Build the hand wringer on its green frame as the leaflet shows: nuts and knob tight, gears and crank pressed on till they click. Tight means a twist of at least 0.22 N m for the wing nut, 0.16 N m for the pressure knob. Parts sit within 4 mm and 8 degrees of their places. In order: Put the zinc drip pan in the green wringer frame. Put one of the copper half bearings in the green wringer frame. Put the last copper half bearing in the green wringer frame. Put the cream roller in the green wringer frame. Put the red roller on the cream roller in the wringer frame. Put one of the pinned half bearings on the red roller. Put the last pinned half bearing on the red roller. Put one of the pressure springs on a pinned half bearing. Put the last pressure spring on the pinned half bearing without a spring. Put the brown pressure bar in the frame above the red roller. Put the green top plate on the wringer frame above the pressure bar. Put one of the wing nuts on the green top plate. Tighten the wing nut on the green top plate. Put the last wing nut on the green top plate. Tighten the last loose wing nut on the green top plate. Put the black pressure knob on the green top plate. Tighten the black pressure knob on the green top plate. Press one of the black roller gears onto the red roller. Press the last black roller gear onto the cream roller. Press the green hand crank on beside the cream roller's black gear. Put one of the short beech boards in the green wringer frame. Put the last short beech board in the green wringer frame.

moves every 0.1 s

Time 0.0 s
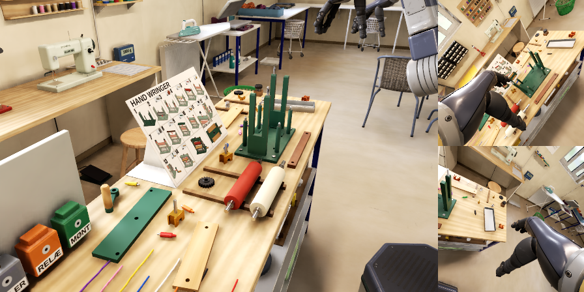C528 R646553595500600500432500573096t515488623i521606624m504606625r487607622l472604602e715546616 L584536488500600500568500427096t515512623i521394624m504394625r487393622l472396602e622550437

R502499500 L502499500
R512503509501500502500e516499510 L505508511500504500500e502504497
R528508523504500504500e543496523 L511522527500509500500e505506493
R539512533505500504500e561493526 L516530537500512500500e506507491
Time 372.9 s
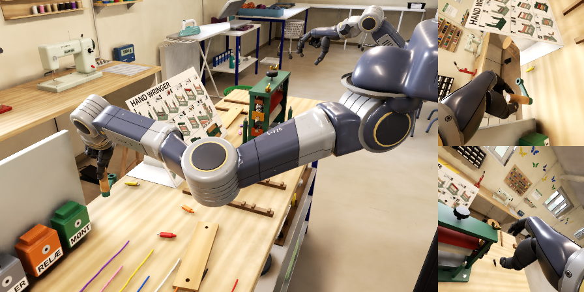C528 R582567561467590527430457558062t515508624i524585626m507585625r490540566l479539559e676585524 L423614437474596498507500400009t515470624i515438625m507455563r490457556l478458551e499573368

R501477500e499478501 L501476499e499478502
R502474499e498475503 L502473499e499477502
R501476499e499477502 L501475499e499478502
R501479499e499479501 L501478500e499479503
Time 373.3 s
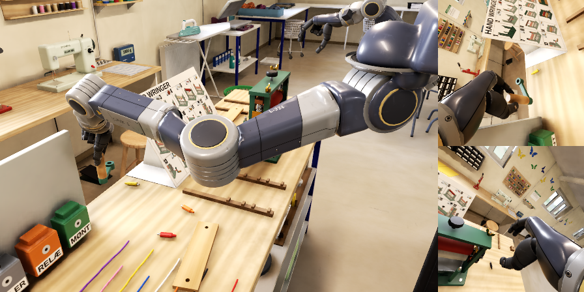C528 R582556561467590527430457558062t515508624i524585626m507585625r490540566l479539559e676574525 L423604437474596498507500400009t515470624i515438625m507455563r490457556l478458551e498563368

R501480499e499480501 L501479500e499479502
R501484499e499484499 L502483500e500482502
R501492499e500491497 L502491499e500489502
Re501498498
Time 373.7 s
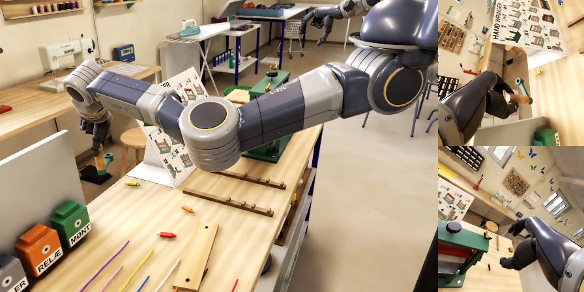C528 R582551561467591527430457558062t515508624i524585626m507585625r490540566l479539559e676567524 L424598437474596498507500400009t515470624i515438625m507455563r490457556l478458551e499555368

hold
hold
hold
L505500501501492500500
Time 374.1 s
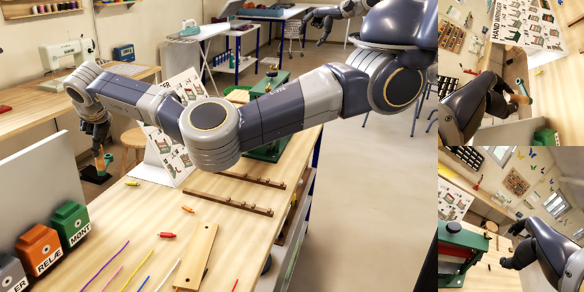C528 R582551561467590527430457558062t515508624i524585626m507585625r490540566l479539559e676567524 L424599437474596498509500400009t515470624i515438625m507455563r490457556l478458551e499555368

L509503502501484500500
L511505502501482501500
L511504502501482501500
L511504502500482500500e503498491
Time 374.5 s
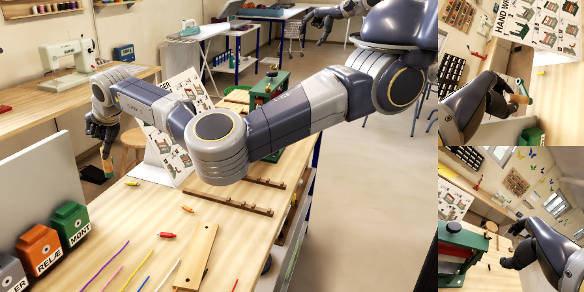C528 R582551561467590527430457558062t515508624i524585626m507585625r490540566l479539559e676567524 L428601438475596491535501407009t515470624i515438625m507455563r490457556l478458551e501558362

L511504503500482500500e501495494
L510504503501482501500e500496497
L510505502501481501500
L510505502500481500500
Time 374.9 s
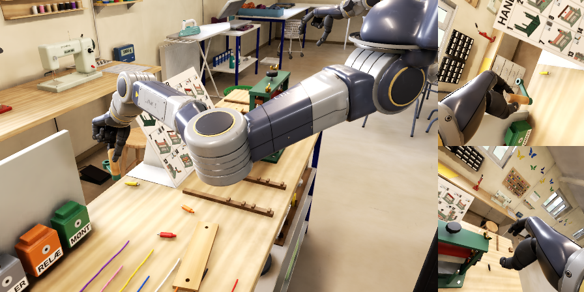C528 R582551561467590527430457558062t515508624i524585626m507585625r490540566l479539559e676567524 L432604439477596485560502420009t515470624i515438625m507455563r490457556l478458551e502556360

R502499499 L511504503500482500500
L511504503501482501500
L510505502501481501500
L510505502500481500500e496501513
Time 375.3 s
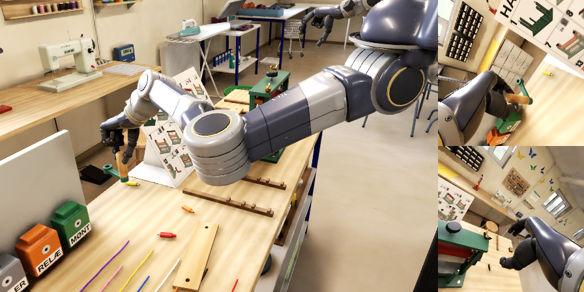C528 R582551561467590527430457558062t515508624i524585626m507585625r490540566l479539559e676567524 L437607440482596480580503440009t515470624i515438625m507455563r490457556l478458551e501558363

L510504502500482500500e495500515
L510504502500482501500e496503516
L510505502500482501500e497504516
L510504502500482500500e496503520
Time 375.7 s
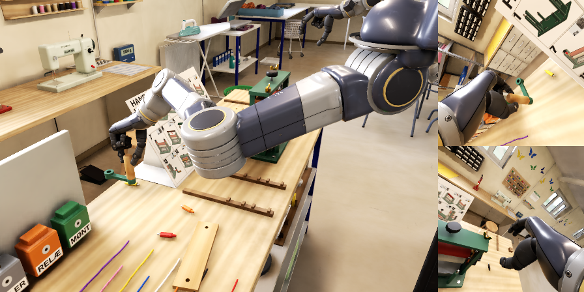C528 R582551561467590527430457558062t515508624i524585626m507585625r490540566l479539559e676567524 L441609441487596475593503465009t515470624i515438625m507455563r490457556l478458551e499559369

L510505502500482500500e497504520
L510505502501482501500e497503520
L510504502501481501500
L509504502500482500500
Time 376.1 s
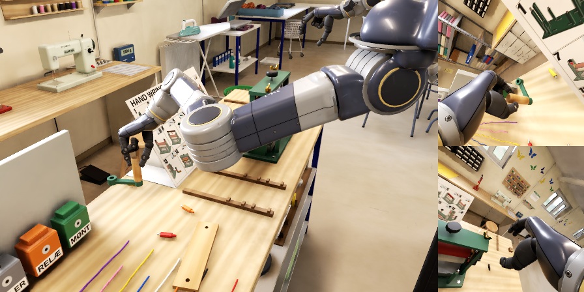C528 R582551561467590527430457558062t515508624i524585626m507585625r490540566l479539559e676567524 L445611443494596474600504493009t515470624i515438625m507455563r490457556l478458551e498561377

L509505502500482500500
L510505501500482501500
L510505501500482501500
L509504501500482500500
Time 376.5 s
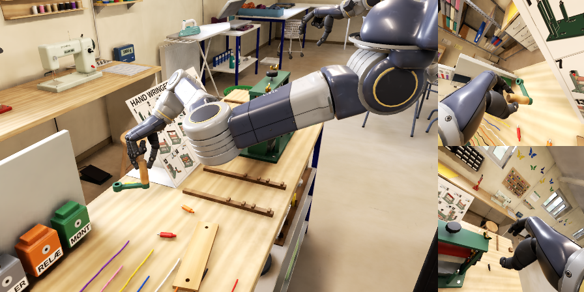C528 R582551561467590527430457558062t515508624i524585626m507585625r490540566l479539559e676567524 L449614443501596473598505521009t515470624i515438625m507455563r490457556l478458551e499563386

L510504501500482500500
L510505501500482501500e502501521
L509505501500484501500e502501520
L507503501500487500500e502501516
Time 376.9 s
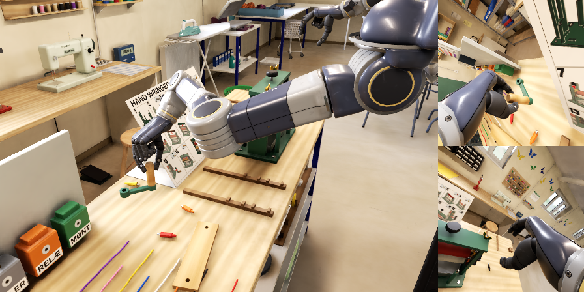C528 R582551561467590527430457558062t515508624i524585626m507585625r490540566l479539559e676567524 L453617444507596474589505545009t515470624i515438625m507455563r490457556l478458551e500565394

L505503500500490500500e502501512
L503502499500494500500
L502502499
L501501499500499500500
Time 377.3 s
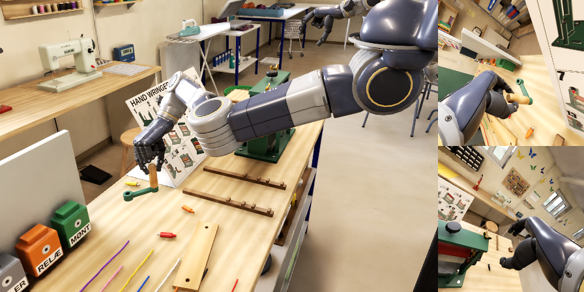C528 R582551561467590527430457558062t515508624i524585626m507585625r490540566l479539559e676567524 L454618445509596475585505552009t515470624i515438625m507455563r490457556l478458551e500565397

hold
hold
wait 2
L500499498
hold
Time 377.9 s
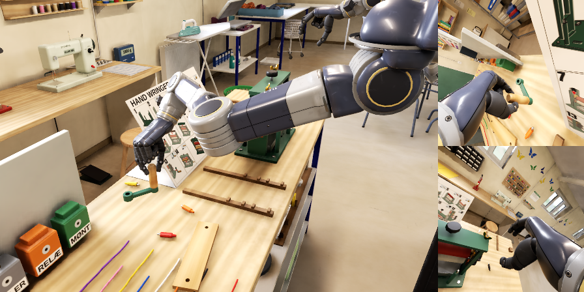C528 R582551561467590527430457558062t515508624i524585626m507585625r490540566l479539559e676567524 L454618445509596475585505552009t515470624i515438625m507455563r490457556l478458551e500565398

hold
hold
L501510498500500501500
L501521497500500502500
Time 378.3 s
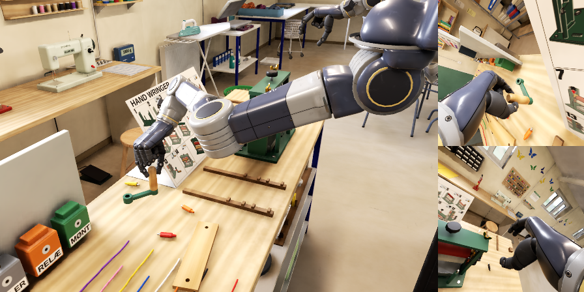C528 R582551561467590527430457558062t515508624i524585626m507585625r490540566l479539559e676567524 L454622444509596475585506552009t515470624i515438625m507455563r490457556l478458551e501566397

L501523498
L500518499
L501513499
L501508499
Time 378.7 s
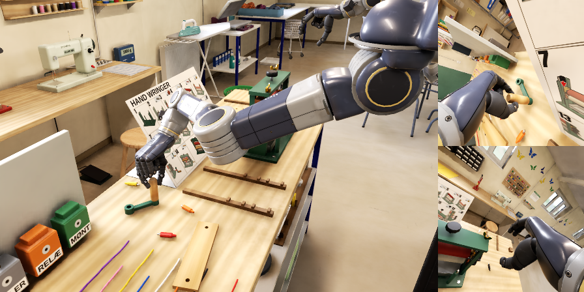C528 R582551561467590527430457558062t515508624i524585626m507585625r490540566l479539559e676567524 L454629444508596475585506552009t515470624i515438625m507455563r490457556l478458551e502570398

L501503499
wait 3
Lt502491498i502510497
Lt500501500i500501500
Lt500502500i500499500
L501497499t500502500i500497500
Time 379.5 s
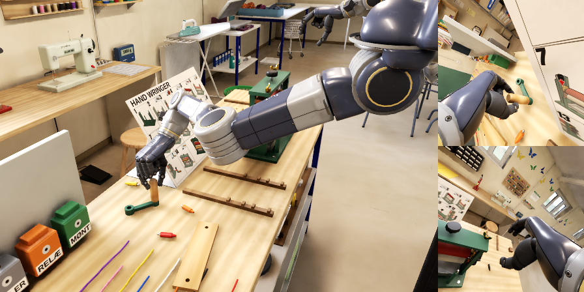C528 R582551561467590527430457558062t515508624i524585626m507585625r490540566l479539559e676567524 L454630444508597475585507552011t515472624i515437626m507455563r490457556l478458551e503571398

L501484499t500503500i500497500
L500470498t500507500i500491499m500500502r500501502l500501502e493486496
L500465498t500505500m500503504r501503503l500502504e492483497
L501464498500501500500m500502507r500501505l500501503e493484497
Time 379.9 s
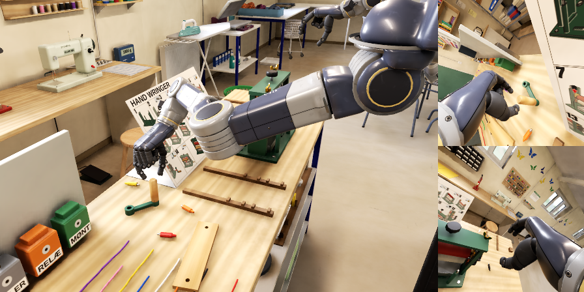C528 R582551561467590527430457558062t515508624i524585626m507585625r490540566l479539559e676567524 L454619444508597475585507552020t515478624i515429625m507456565r490459558l478460553e500566397

L503462497501504501500i500499500m500501507r500501503l501501505e494486490
L504462494502508502500m500500506r500500502e494487482
L506466491503513503500m500499504r500500502l501501504e495490474
L507470489504516504500r500500502l500500502e497493468
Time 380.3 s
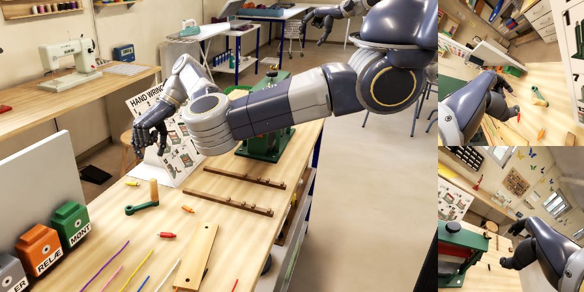C528 R582551561467590527430457558062t515508624i524585626m507585625r490540566l479539559e676567524 L456603442501597477591508541021t515478624i515428625m507457573r490459562l479461558e498561388

L507472488504517505500m500499502r500500502e499493466
L507473488504517505500r500500502e501493465
L507474488504517505500r500500502e503493466
L507473489504517505500r500500502e505493466
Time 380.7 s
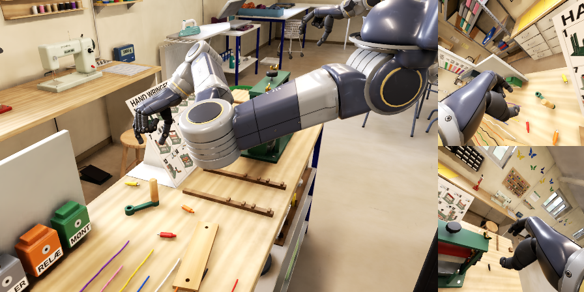C528 R582551561467590527430457558062t515508624i524585626m507585625r490540566l479539559e676567524 L458591437488598485598514517021t515478624i515428625m507456574r490459564l478461559e498557372

L507473489504517505500e507493466
L507473488504517505500
L507473488504517505500
L507473488504518505500
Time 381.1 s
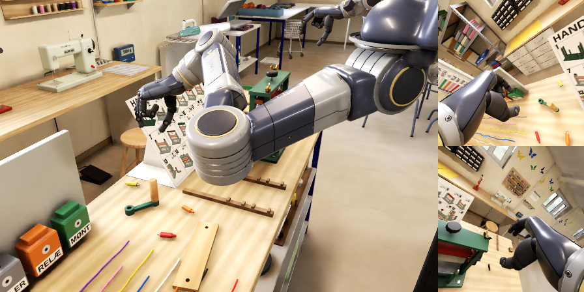C528 R582551561467590527430457558062t515508624i524585626m507585625r490540566l479539559e676567524 L460579433478597495597522492021t515478624i515428625m507456574r490459565l478461559e503555357

L507474488504518505500
L507474488504517504500e518498468
L507473488504517504500e520500469
L506473488504517505500e522503471
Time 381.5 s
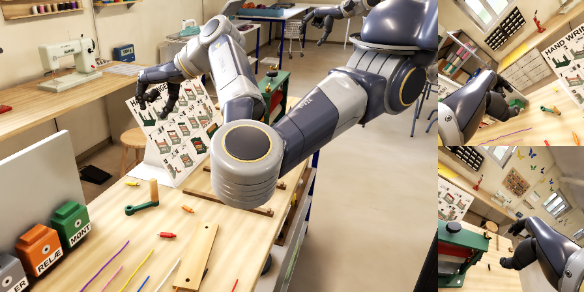C528 R582551561467590527430457558062t515508624i524585626m507585625r490540566l479539559e676567524 L463567429471595508590530467021t515478624i515428625m507456574r490459565l478461559e511555342

L506474488505517505500e523503474
L507474488505518505500
L506473488504518505500
L505475489504516504500
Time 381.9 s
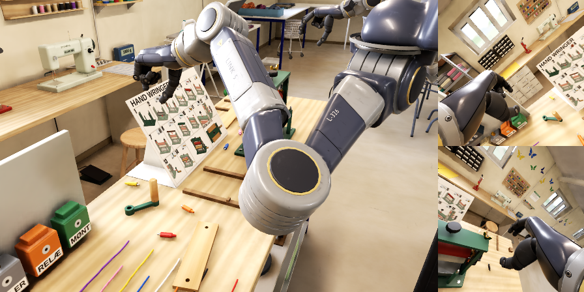C528 R582551561467590527430457558062t515508624i524585626m507585625r490540566l479539559e676567524 L466555424467592522575540447021t515478624i515428625m507456574r490459565l478461559e521556332

L503485493503509503500
L502495498501503501500
hold
hold
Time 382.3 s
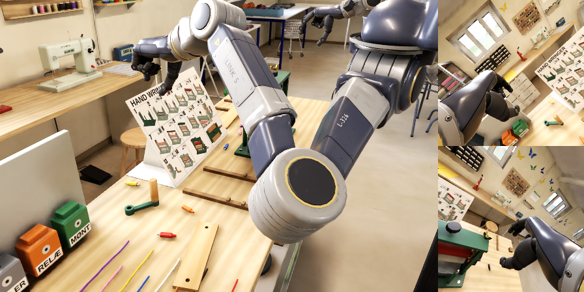C528 R582551561467590527430457558062t515508624i524585626m507585625r490540566l479539559e676567524 L466551423467590527569543442021t515478624i515428625m507456574r490459565l478461559e523557330

L501500499
hold
hold
L502500499
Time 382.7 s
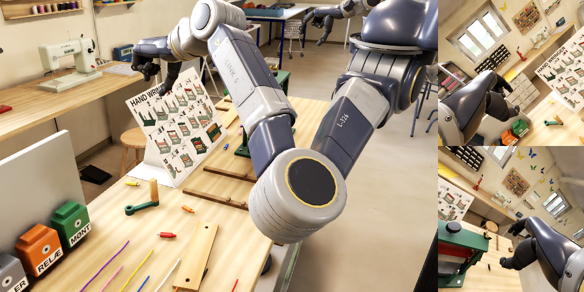C528 R582551561467590527430457558062t515508624i524585626m507585625r490540566l479539559e676567524 L466551423467591527569543442021t515478624i515428625m507456574r490459565l478461559e523557330

hold
hold
hold
B500502503
B499509513
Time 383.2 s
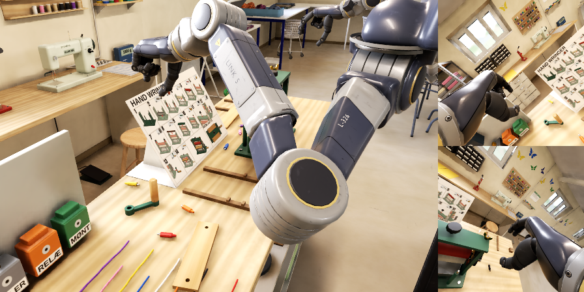C528 R581551561467590527430457557062t515508624i524585626m507585625r490540566l479539559e675567524 L466551422467591527570542442021t515478624i515428625m507456574r490459565l478461559e524558330

B499518527
B498527541
B497534552
B496540561
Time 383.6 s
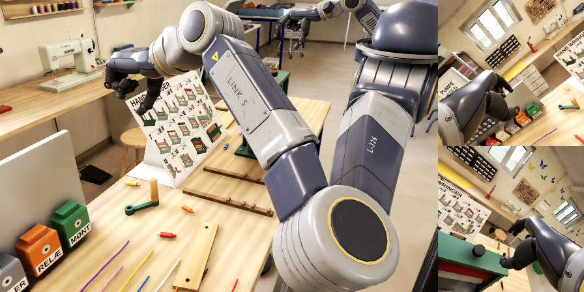C528 R553551543464590522423457547062t515508624i524585626m507585625r490540566l479539559e656567521 L459552390464591522577542452021t515478624i515428625m507456574r490459565l478461559e528558310

B495544567
B495546571
B495546571
B495544568
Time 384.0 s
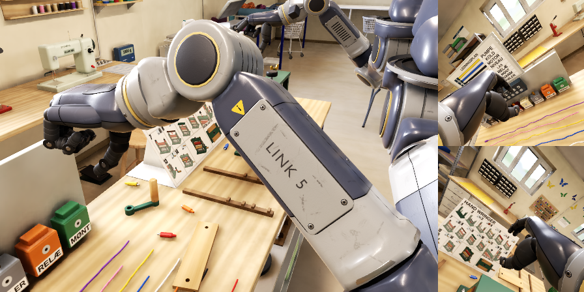C528 R517551508460590514414457529062t515508624i524585626m507585625r490540566l479539559e622567509 L458552338460591514586542470021t515478624i515428625m507456574r490459565l478461559e542557276

B495540562
B496535554
B498528543
B499519530
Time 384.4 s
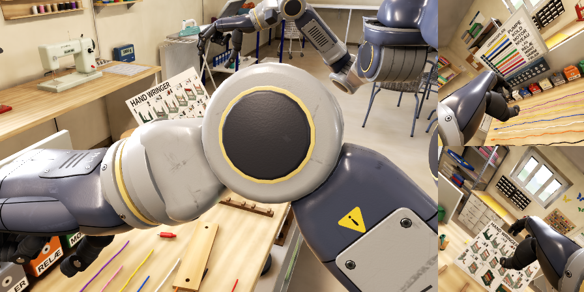C528 R496551478458590508411457515062t515508624i524585626m507585625r490540566l479539559e597567495 L464552301458590508589543484021t515478624i515428625m507456574r490459565l478461559e558558251

B499510516
hold
L502498504
hold
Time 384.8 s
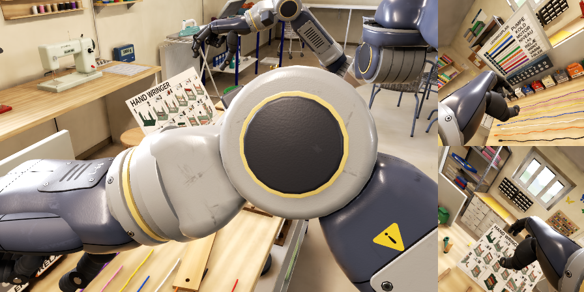C528 R494551477458590507411457514062t515508624i524585626m507585625r490540566l479539559e594567492 L465551299458591507589542485021t515478624i515428625m507456574r490459565l478461559e561557248

hold
hold
hold
hold
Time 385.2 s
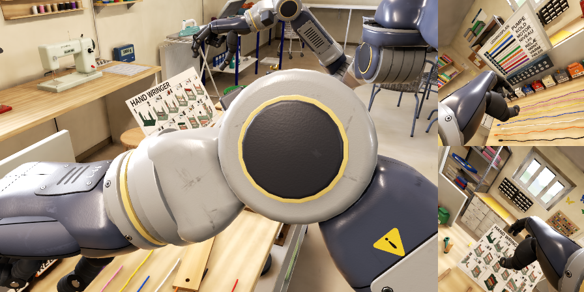C528 R494551476458590507411457514062t515508624i524585626m507585625r490540566l479539559e593567492 L465552298458591507589542485021t515478624i515428625m507456574r490459565l478461559e561557248

hold
hold
R488516491498506498500t500506500i500492500m500495500
R475532480497511495500i500490500
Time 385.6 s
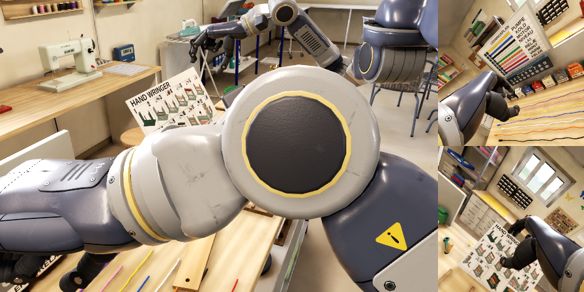C528 R490556473461592507411460520055t515511624i524581626m507583625r490540566l479539559e591568492 L465551299458590507589543485021t515478624i515428625m507456574r490459565l478461559e561557248

R469537476496513494500i500495500m500495500
R469536477496514494500t500504500i500497500m500495500
R471536477496513495500t500504500m500495500e458503491
R472536478497513495500t500504500e459503489
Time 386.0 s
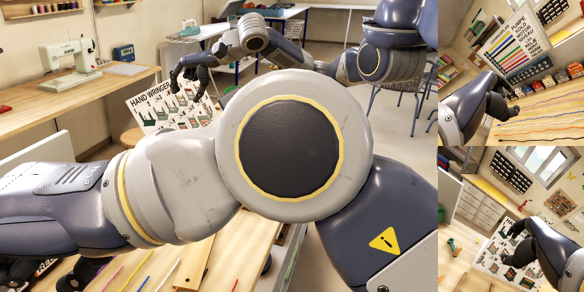C528 R476573463471595509414470540045t515516624i524576626m507576625r490540566l479539559e573570490 L464552298458591507589542485021t515478624i515428625m507456574r490459565l478461559e561557248

R472536478497513495500t500508499i499495499m500497499r500500499l500500499e457504484
R471537478496513495500t500501500i500499500m500499500r500500501l501500500e458505480
R470537478496513494500e459505477
R471536478496513494500i500502500m500501501r500500501l500500501e460504474
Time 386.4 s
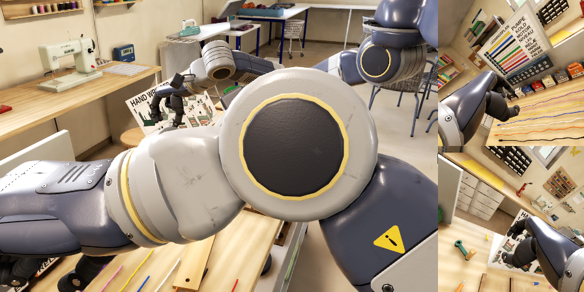C528 R463590453482598508421481559041t515519624i524574626m507575625r490540566l479539559e555572481 L465551298458591507589542485021t515478624i515428625m507456574r490459565l478461559e561557248

R471536478496513495500e462503472
R471536479496513495500e464502469
R471536479496513495500e465501465
R471536479496513495500e467499462
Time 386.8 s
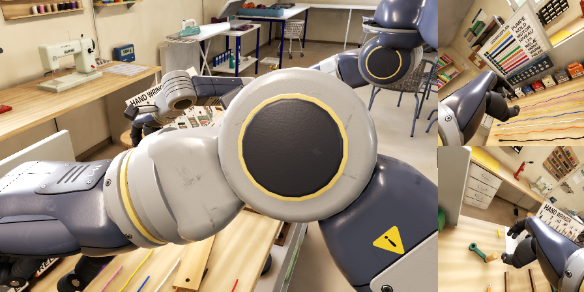C528 R450607443492600504434491575042t515518624i524575625m507576625r490540566l478539560e539573467 L465551298458591507589542485021t515478624i515428625m507456574r490459565l478461559e561557248

R472535480496513495500e469497460
R474531482497512496500e473495460
R482522487498508497500e480495468
R490512493498504499500e489496481
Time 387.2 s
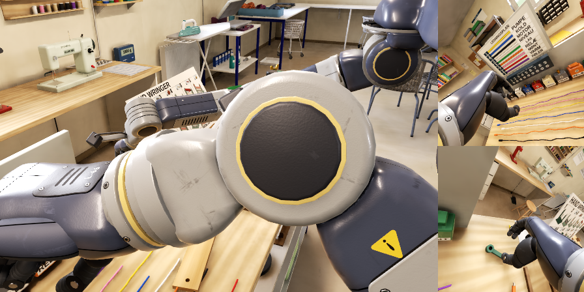C528 R441619436499600501446498584042t515518624i524575625m507576625r490540566l478539560e527571451 L464552298458591507589542485021t515478624i515428625m507456574r490459565l478461559e561558248

R495506497498502500500
R498504499499502500500
R498504499
R498504499500501500500
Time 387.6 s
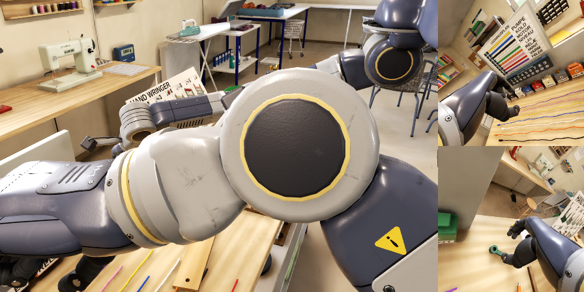C528 R439622435500600500448500585042t515518624i524575625m507576625r490540566l478539560e525570447 L465551298458591507589543485021t515478624i515428625m507456574r490459565l478461559e561557248

R499503499
R500502500
R501501500
hold
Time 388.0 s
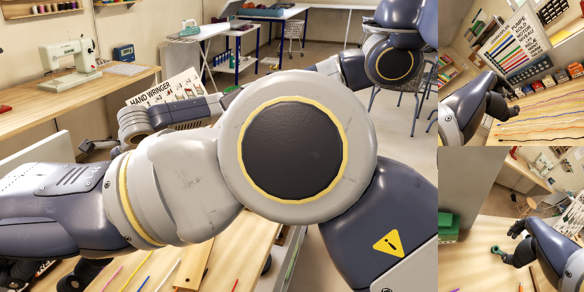C528 R438623434500600500448500586042t515518624i524575625m507576625r490540566l478539560e524570446 L465552298458591507589542485021t515478624i515428625m507456574r490459565l478461559e561557248

hold
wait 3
R502500502
hold
hold
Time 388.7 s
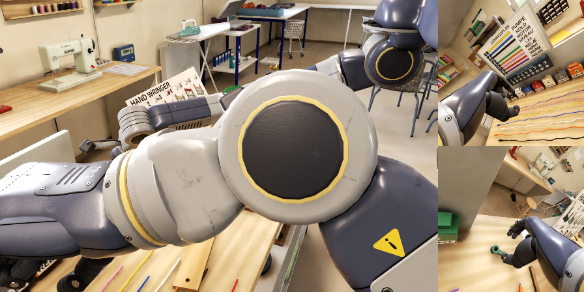C528 R438623435500600500448500586042t515518624i524575625m507576625r490540566l478539560e525570446 L465552298458591507589542485021t515478624i515428625m507456574r490459565l478461559e561557248

hold
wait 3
R501507502499501500500
R502515502
R502520502
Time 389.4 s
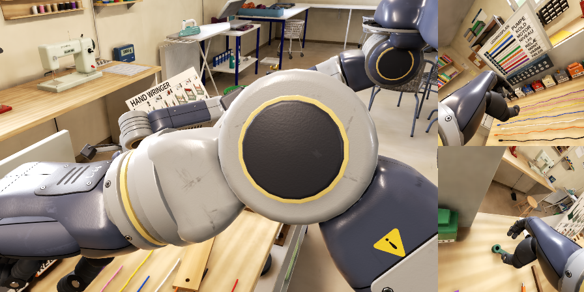C528 R438627435500600499449500586042t515518624i524575625m507576625r490540566l478539560e525571445 L465552298458591507589542485021t515478624i515428625m507456574r490459565l478461559e561557248

R501521501500500500500
R502522500
R502521501
R501521501
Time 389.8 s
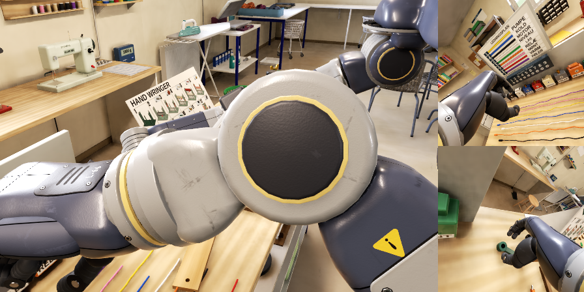C528 R438637435500600500449501586042t515518624i524575625m507576625r490540566l478539560e526574442 L465552298458591507589542485021t515478624i515428625m507456574r490459565l478461559e561557248

R501520500
R502516501
R502510501
R501504501
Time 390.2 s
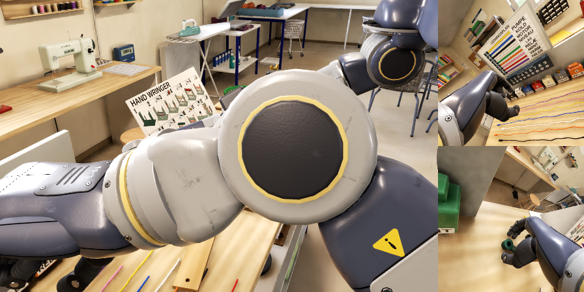C528 R439644435500600499449501586042t515518624i524575625m507576625r490540566l478539560e526576439 L465552298458591507589542485021t515478624i515428625m507456574r490459565l478461559e561557248

hold
hold
Rt500504500i500496500m500495500
Rt500505500
Rt500505500i500496500m500495500
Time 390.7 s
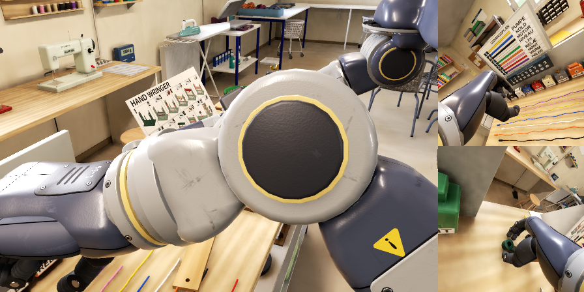C528 R438644435500600500449500586035t515522624i524572625m506571625r490540566l478539560e526576439 L465552298458591507589542485021t515478624i515428625m507456574r490459565l478461559e561557248

Rt500504500i500496500m500495500
Rt500504500i500496500m500495500
Rt500504500i500496500m500494500
Rt500504500i500496500m500494500
